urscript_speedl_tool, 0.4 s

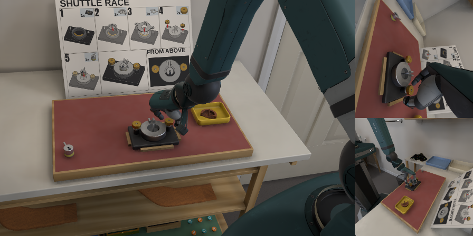R 35 613 770, 22 91 35, -84 0 54, 21, tips 15 22 125, 15 72 125, 6 43 74. Base. Camera 689, 6 62 79, 100 -9 0

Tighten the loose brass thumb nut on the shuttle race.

speedl(in_tool([0.000, 0.000, 0.000, 0.00, 0.00, 0.00]), a=5)
rq_move(222)
set_thumb([0.000, 0.020, 0.000])
set_index([0.001, -0.014, 0.001])
set_middle([0.000, 0.000, 0.000])
set_base([0.000, 0.000, 0.000])
